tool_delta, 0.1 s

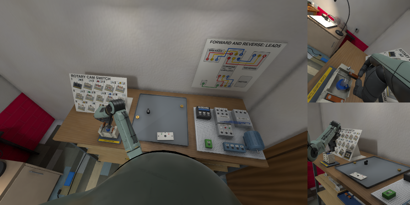R -322 751 416, -3 100 8, -96 -5 28, 0, tips 23 43 129, 24 70 130, 8 53 78, -13 50 69. Base. Camera 833, 0 79 61, 100 0 0

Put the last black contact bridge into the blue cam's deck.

R501501503498500499500t501503499i500497498m500500500r500499501
